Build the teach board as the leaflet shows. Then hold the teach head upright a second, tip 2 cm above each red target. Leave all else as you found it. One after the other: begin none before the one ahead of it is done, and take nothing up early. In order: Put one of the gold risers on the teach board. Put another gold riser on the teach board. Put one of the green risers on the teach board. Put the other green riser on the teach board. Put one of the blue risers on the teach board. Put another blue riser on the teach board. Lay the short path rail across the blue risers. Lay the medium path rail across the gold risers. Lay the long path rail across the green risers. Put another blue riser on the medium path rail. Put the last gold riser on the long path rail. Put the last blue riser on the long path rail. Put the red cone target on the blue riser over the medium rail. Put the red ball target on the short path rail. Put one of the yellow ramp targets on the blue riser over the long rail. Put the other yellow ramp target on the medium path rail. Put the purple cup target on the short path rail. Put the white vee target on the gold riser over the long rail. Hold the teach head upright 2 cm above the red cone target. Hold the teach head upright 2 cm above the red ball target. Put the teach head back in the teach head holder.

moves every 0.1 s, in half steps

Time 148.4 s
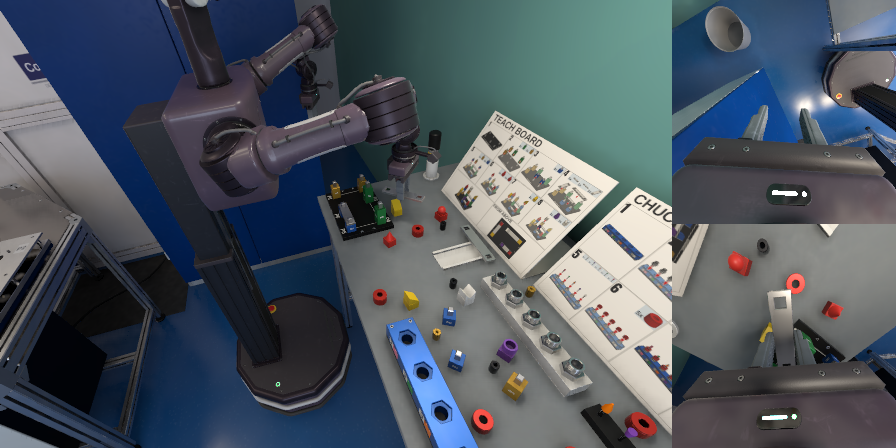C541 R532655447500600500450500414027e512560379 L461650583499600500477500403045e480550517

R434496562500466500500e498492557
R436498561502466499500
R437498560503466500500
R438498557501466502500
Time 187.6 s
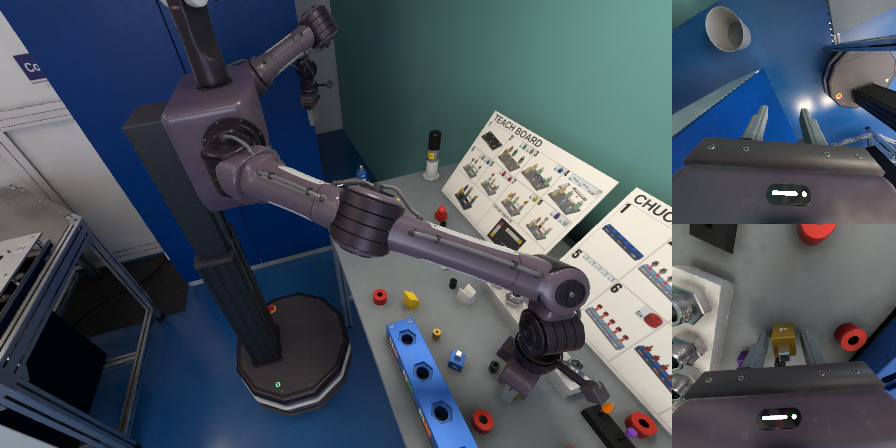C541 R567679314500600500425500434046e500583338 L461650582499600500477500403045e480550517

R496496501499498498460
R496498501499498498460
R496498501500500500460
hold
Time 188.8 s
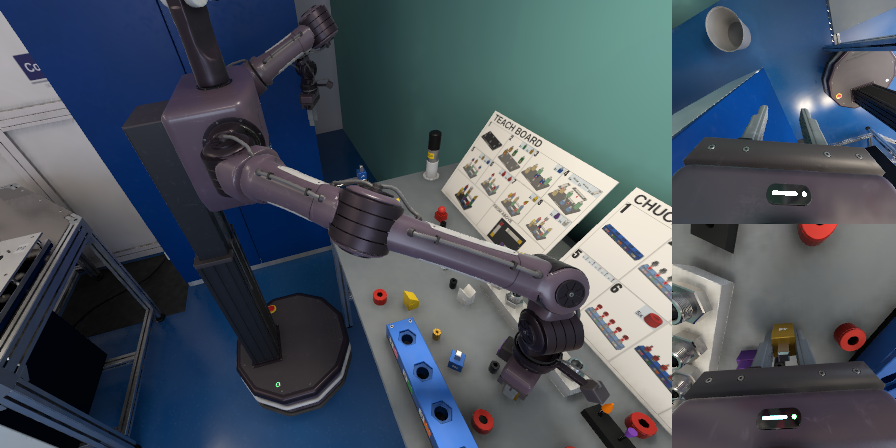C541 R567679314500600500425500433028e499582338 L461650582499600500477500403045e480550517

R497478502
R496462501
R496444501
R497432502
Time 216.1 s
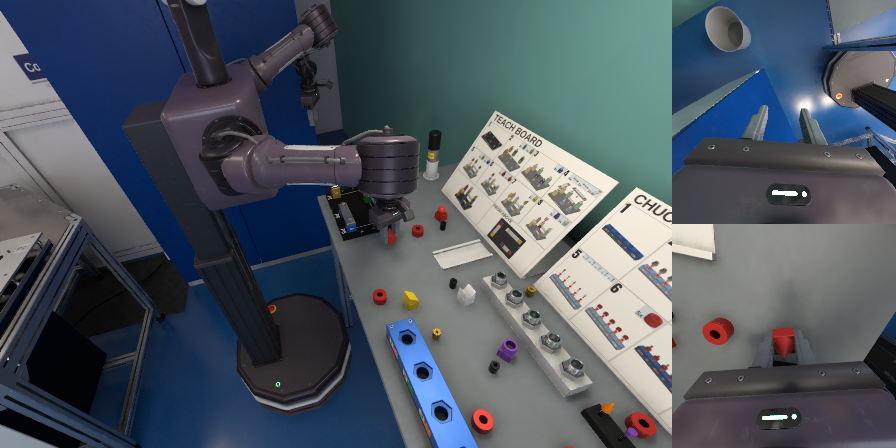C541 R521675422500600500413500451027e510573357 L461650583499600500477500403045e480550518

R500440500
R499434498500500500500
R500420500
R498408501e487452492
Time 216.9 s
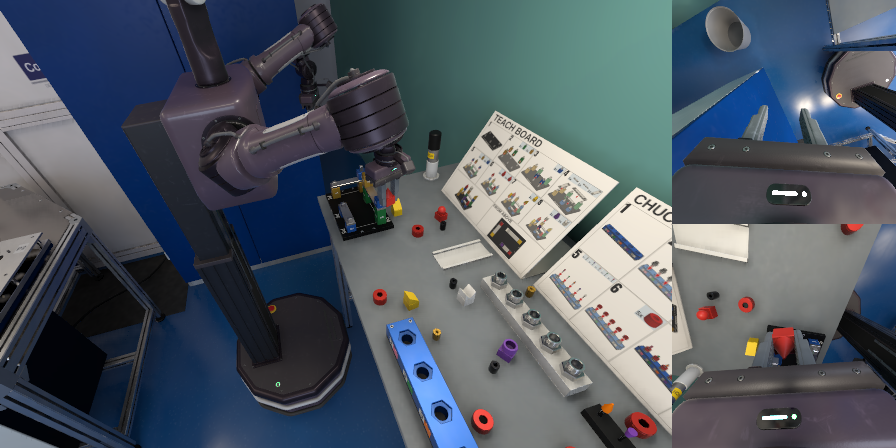C541 R520642426501600500412500452027e503550356 L460650582499600500477500403045e480550518

R480478580498510501500
R479492591500510500500
R478498594502510499500e519498588
R477500592503510500500
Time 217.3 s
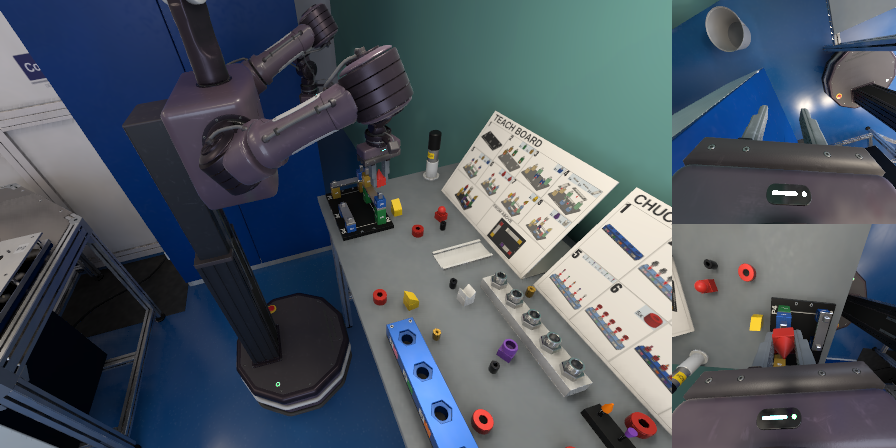C541 R516641447500600499409500460027e507548374 L461650583499600500477500403045e480550518

R473500588501510502500
R474500585500510500500e501502587
R476498588502510499500e486486591
R476498588502510499500
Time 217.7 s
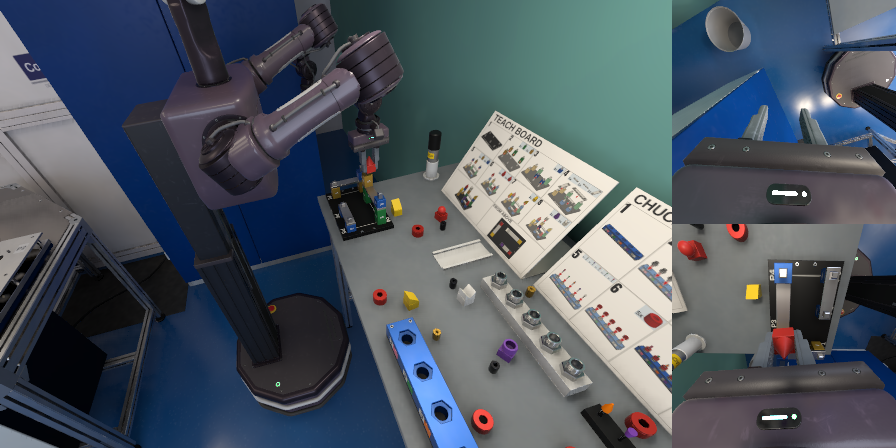C541 R510641467500600499406500467027e507547394 L461650583499600500477500403045e480550517

R477498590502510499500e482504589
R479500586500510500500
R481508577502510499500
R481518567502510499500
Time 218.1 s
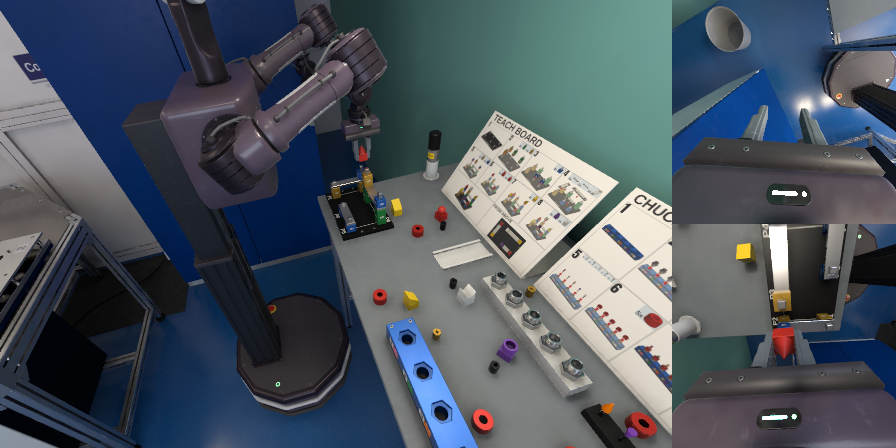C541 R506642484500600499404500474027e503549412 L461650583499600500477500403045e480550517

R488528541
R495532516
R498526501
R498516497
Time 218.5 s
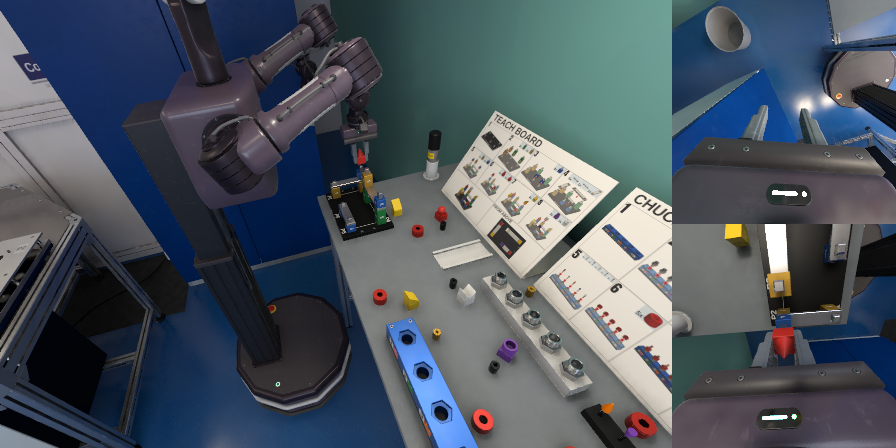C541 R505649490500600499403500476027e501554419 L461650583499600500477500403045e481550517

hold
hold
R499498498
hold
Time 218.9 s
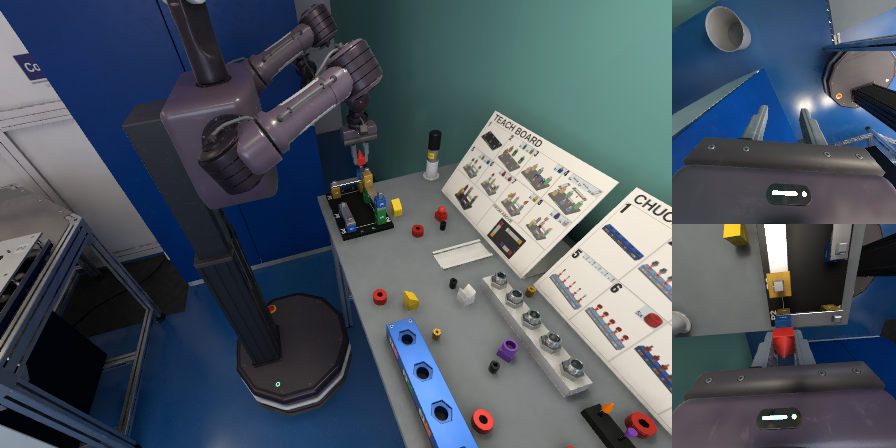C541 R505649490500600500403500476027e501555419 L460650583499600500477499403045e480550517

hold
hold
R498498494
hold
R499498496
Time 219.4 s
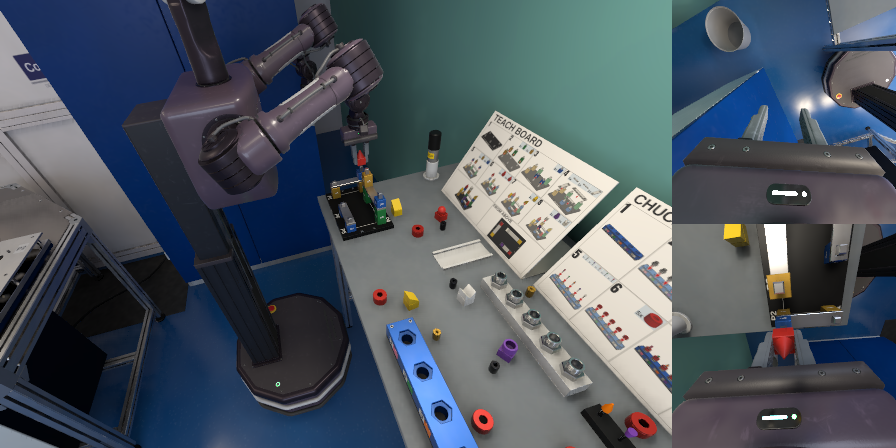C541 R505649490500600500403500476027e502555419 L461650583499600500477500403045e480550517

hold
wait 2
R498502497
R498506497
R499508498
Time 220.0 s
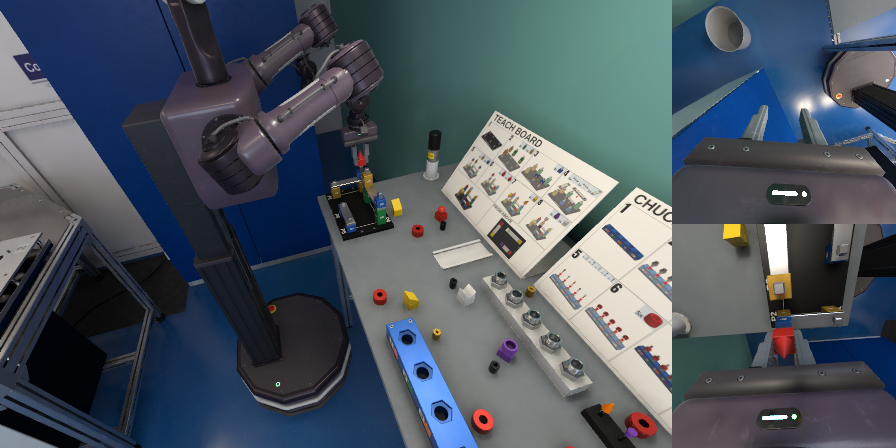C541 R505650490500600500403500476027e502555419 L461650583499600500477500403045e480550517

R499510498
R496510498
R496508498
R498506497
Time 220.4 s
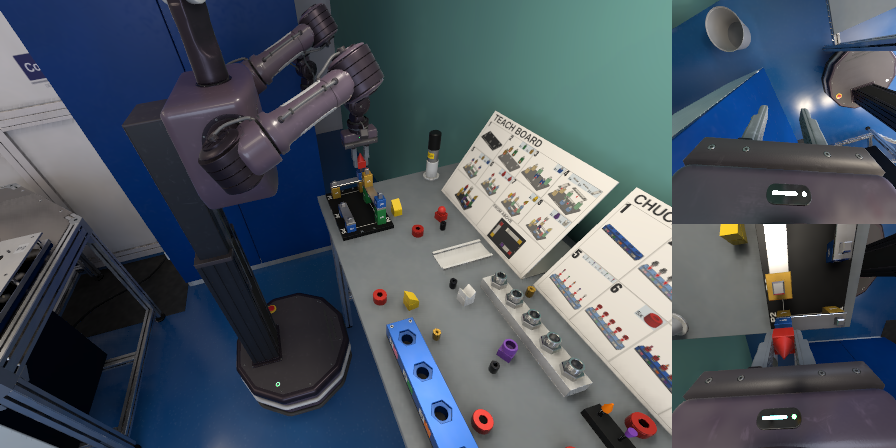C541 R505652490500600499403500476027e502557420 L461650583499600500477500403045e480550517

R498506497
R498508497
R499508498
R500506497
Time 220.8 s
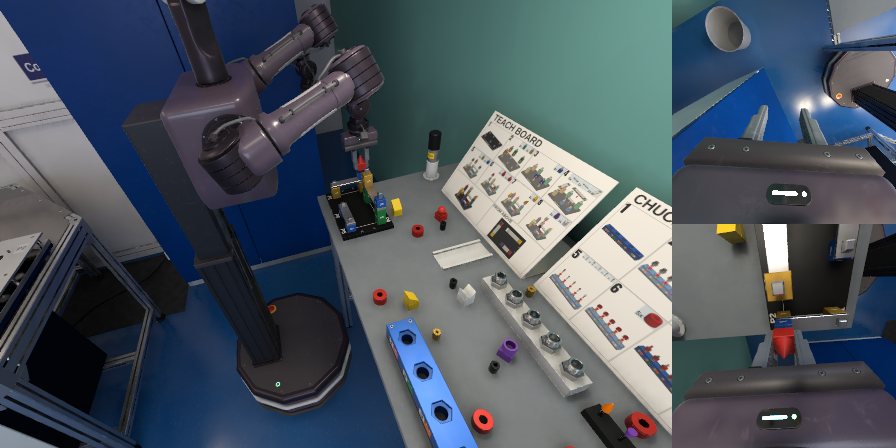C541 R505654490500600500403500476027e502558420 L461650583499600500477500403045e480550517

R500506497e496500505
R499508498
R498508497
R498508497
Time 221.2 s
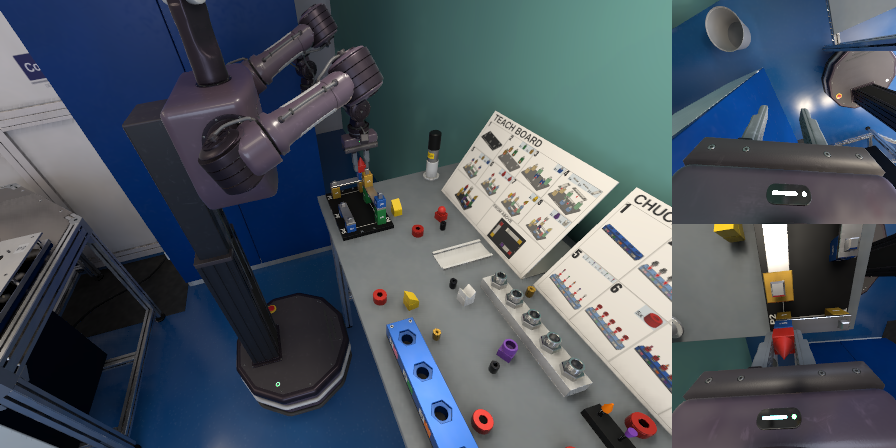C541 R505657490500600499403500476027e502558421 L461650583499600500477500403045e480550517

R498508497
R498508497
R498512497
R499498498
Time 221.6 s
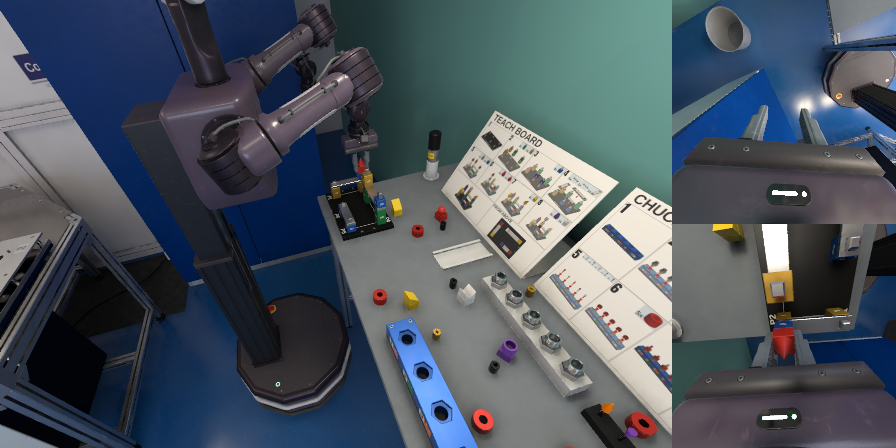C541 R505657490500600500403500476027e502559421 L460650583499600500477500403045e480550517

hold
R498500497
hold
hold
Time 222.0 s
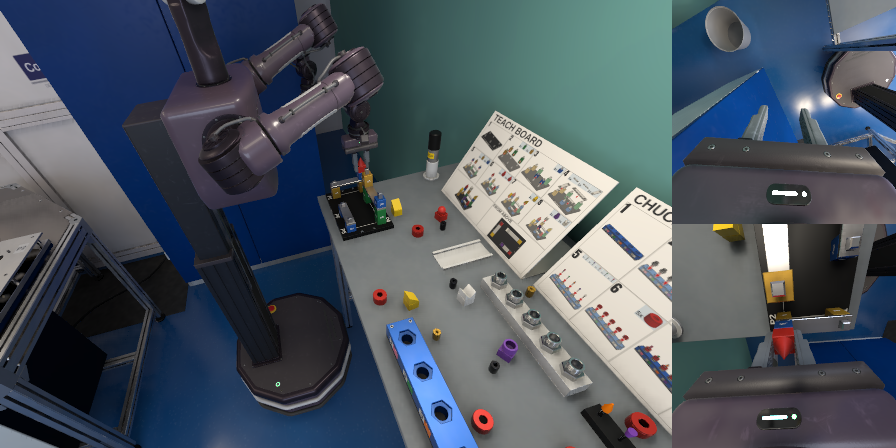C541 R505657490500600500403500476027e502559420 L461650583499600500477499403045e480550517

hold
R498500497500500500519
hold
hold
hold
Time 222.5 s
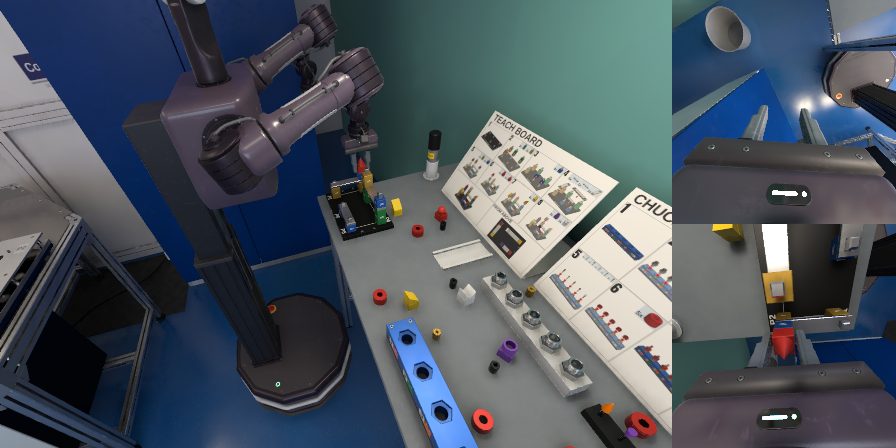C541 R505657490500600500403500476041e502559420 L461650583499600500477500403045e480550517

hold
hold
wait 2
R499488496
R499476496
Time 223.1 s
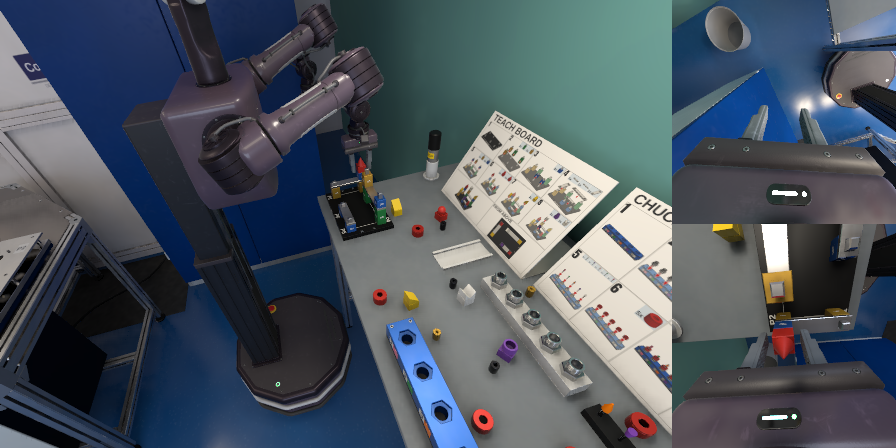C541 R505656490500600500403500476046e502558420 L461650583499600500477499403045e480550517

R498462497
R496450498
R499438498
R505436494
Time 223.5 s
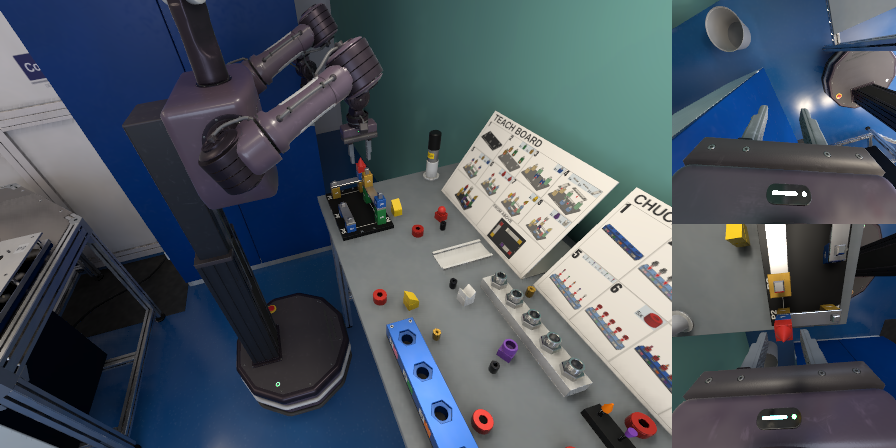C541 R505646490500600500403500476046e501553418 L461650583499600500477500403045e480550517

R529456476500496500500
R555482456500492500500
R571506444501492502500e515494464
R574520442501492502500
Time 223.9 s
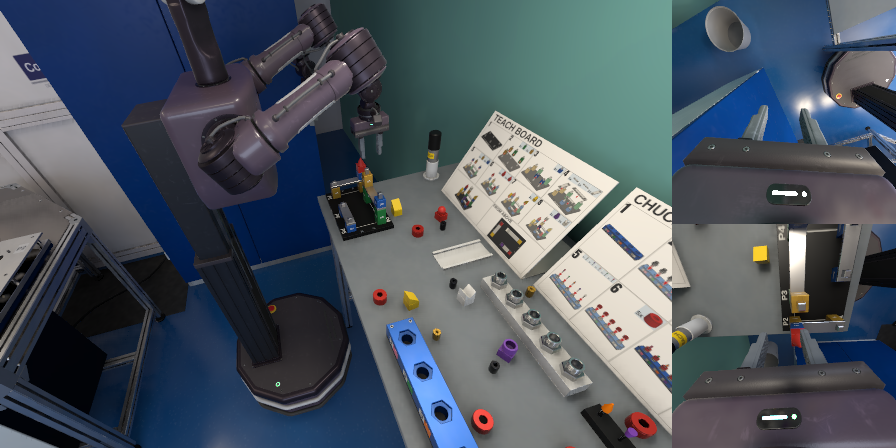C541 R516641483500600500404500471046e503549411 L461650583499600500477499403045e480550517

R574524442500492500500
R572522443500492500500
R572522443500492500500
R572522443502492499500
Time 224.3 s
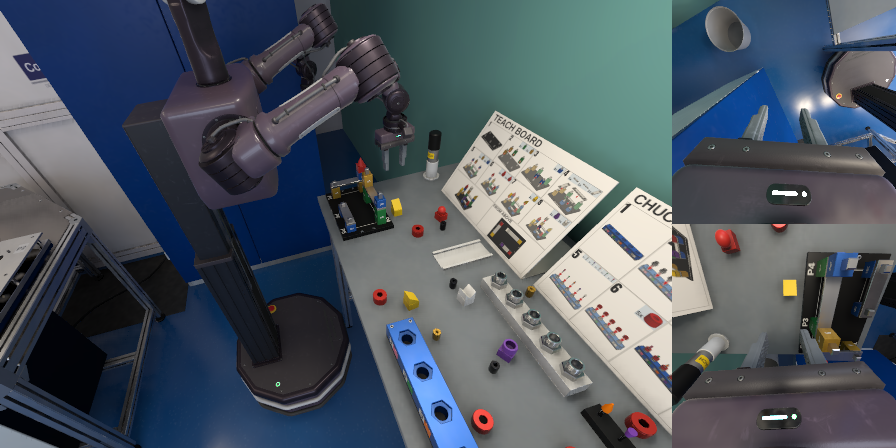C541 R531646472499600500406499466046e507551403 L461650583499600500477499403045e480550517

R571522441500492497500
R571522441499492498500
R569522443500492500500
R569522443502492499500
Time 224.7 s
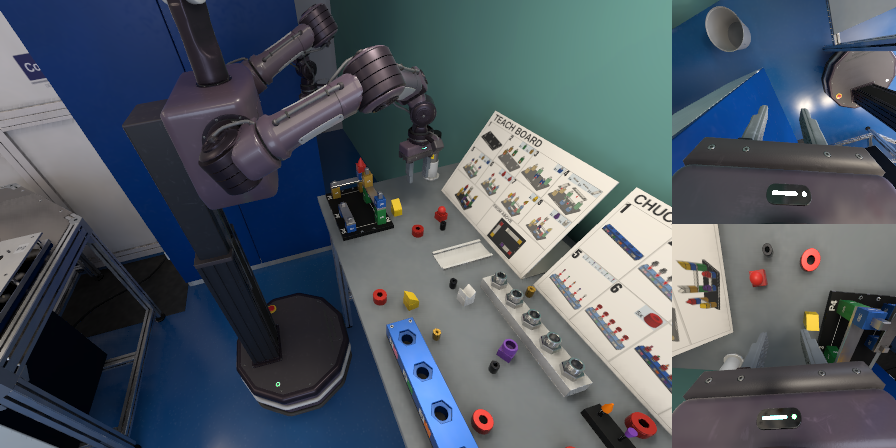C541 R549651458500600500409500460046e509554398 L461650583499600500477500403045e480550517

R567524442502492499500e513534490
R565528443500492500500e514546495
R549550455500494500500e515562504
R530570473
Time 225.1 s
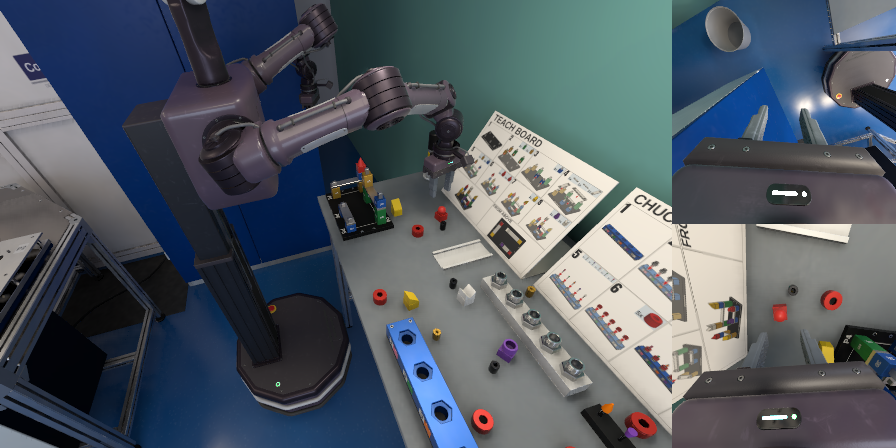C541 R563659447499600501411500454046e512563396 L461650583499600500477500403045e480550517

R512566486
R504550495
R498542497
R495540496e501540512
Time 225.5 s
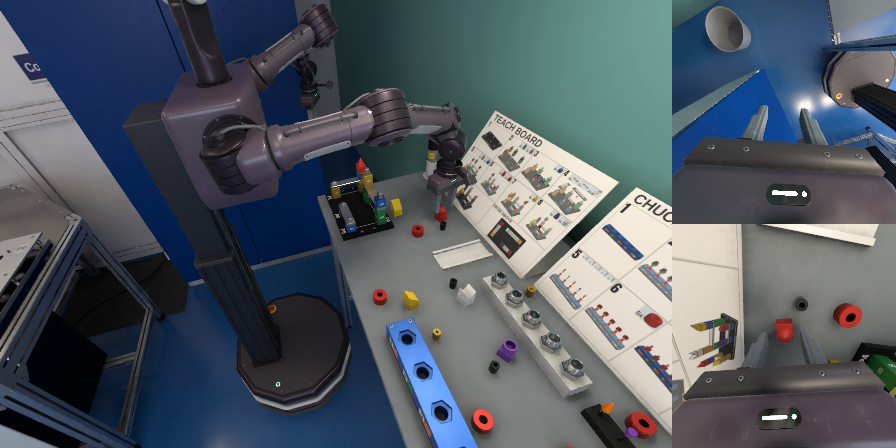C541 R565672446499600500411499454046e513572398 L461650583499600500477499403045e480550518

R498540497
R496540495e500542513
R496528498
R498512497
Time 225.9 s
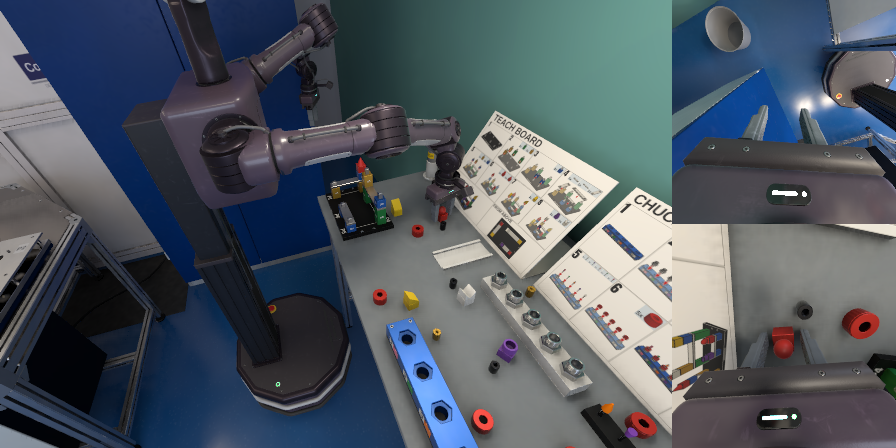C541 R565681445499600500411500454046e514579399 L461650583499600500477500403045e480550518

R496502498
R496500498
hold
R498498497500498500460
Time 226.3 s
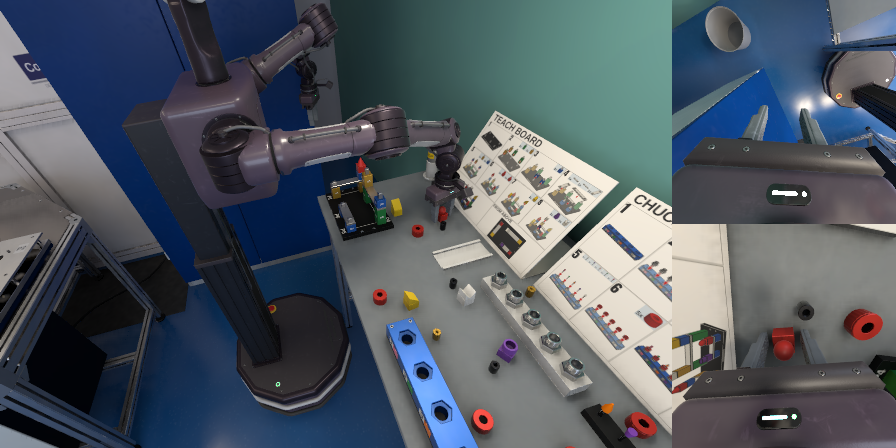C541 R565681446500600501411500454046e514580399 L460650583499600500477500403045e480550518

R498498497500498500460
R498498497500500500460
hold
hold
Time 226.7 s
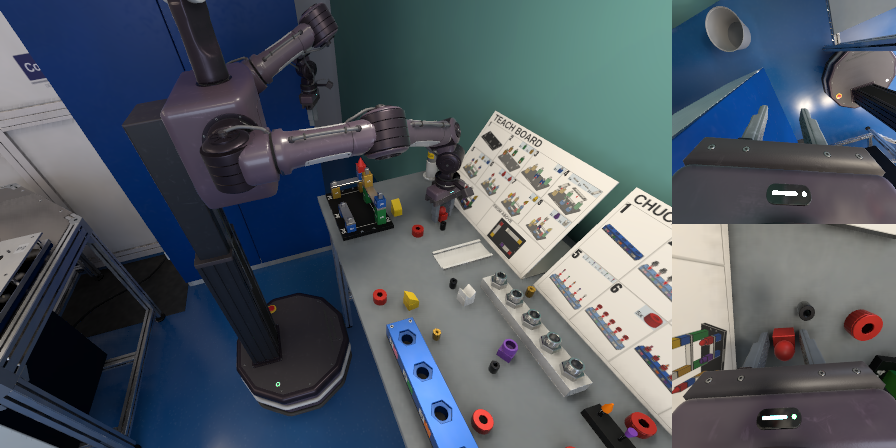C541 R565681446499600500411500454036e513580399 L461650583499600500477500403045e480550518

R495498496500500500464
hold
R498498497
hold
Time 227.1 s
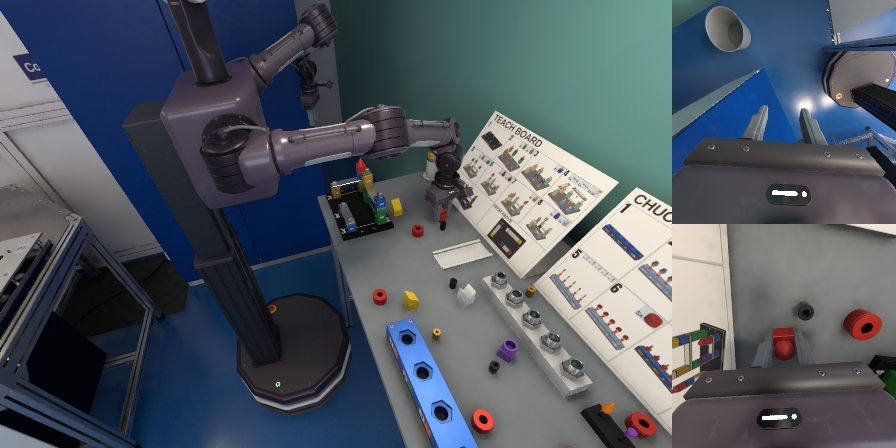C541 R565681445499600500411499454027e513580399 L461650583499600500477500403045e480550518

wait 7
R495498496
hold
hold
hold
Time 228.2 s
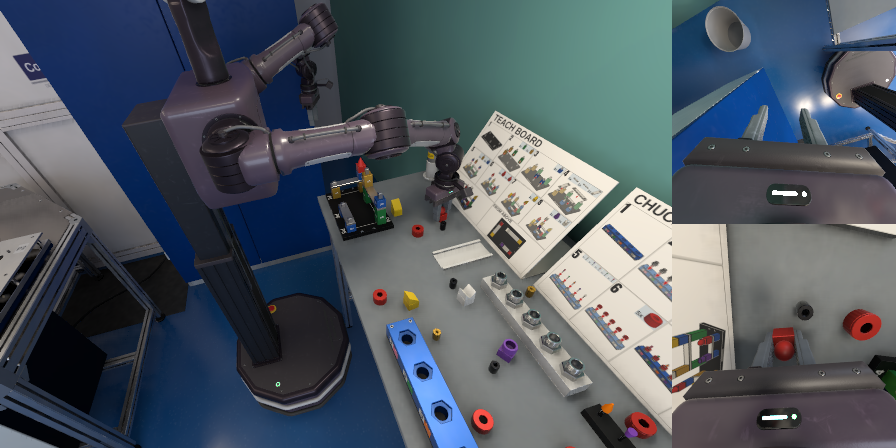C541 R565681445499600500411499454027e514580399 L461650583499600500477500403045e480550518

R498488497
R497476500
R497460500
R496446498
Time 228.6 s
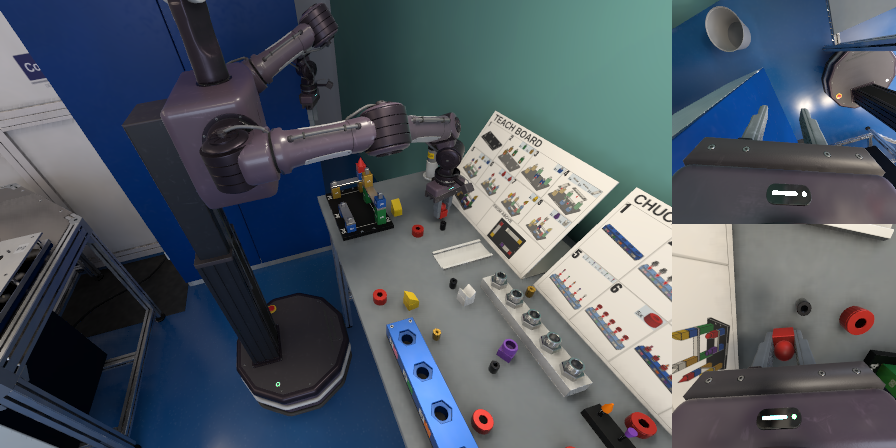C541 R565676446499600500411500454027e514577398 L461650583499600500477499403045e480550518

R499432498
R499422498502500499500
R496410498
R492404496
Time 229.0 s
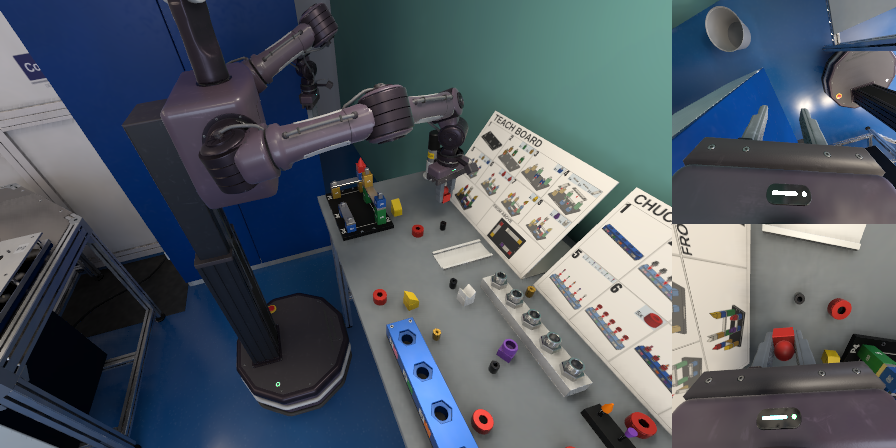C541 R565659446500600501411501454027e513567394 L461650583499600500477499403045e480550518

R476410495498502501500
R457426492498504501500e489450478
R429456489500506500500e489452458
R406484485500508500500
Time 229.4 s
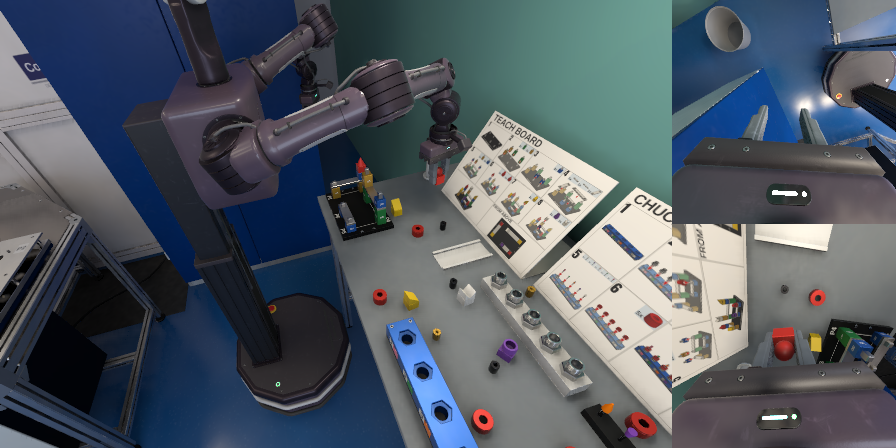C541 R556644445501600500410501456027e511555386 L461650583499600500477499403045e480550518

R399498486501510502500e496486448
R400500487501510502500
R399500489500510500500e489480468
R398498487498510501500
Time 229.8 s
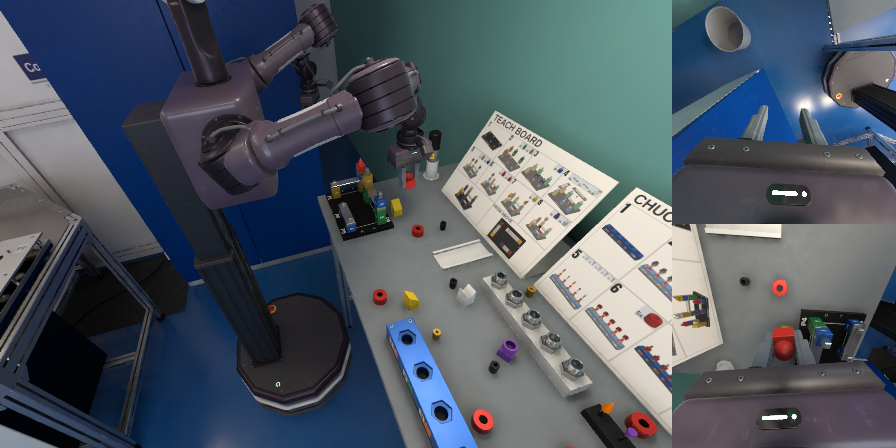C541 R537644443501600501407501462027e509551375 L461650583499600500477500403045e480550518

R398498487500508503500e492492476
R402500489501508502500
R400502487501510502500
R398502487501510502500e498500491
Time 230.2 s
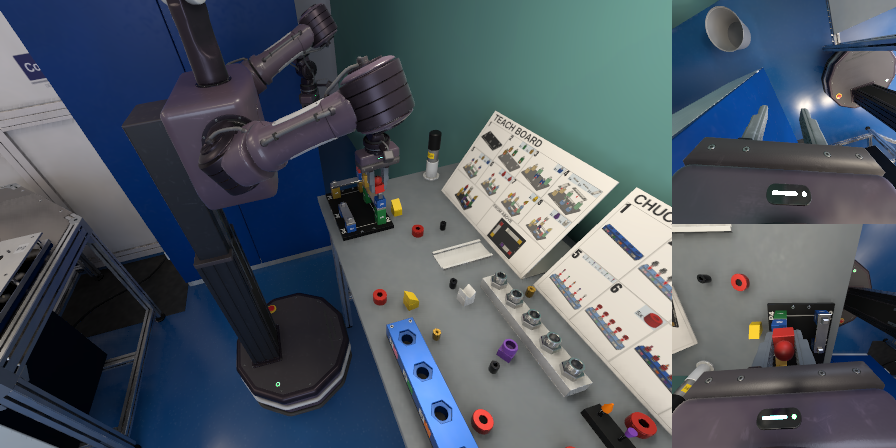C541 R512644440501600501405501470027e508550369 L460650583499600500477499403045e480550518

R398504487498510501500
R404512489498510501500
R435542494
R469568496
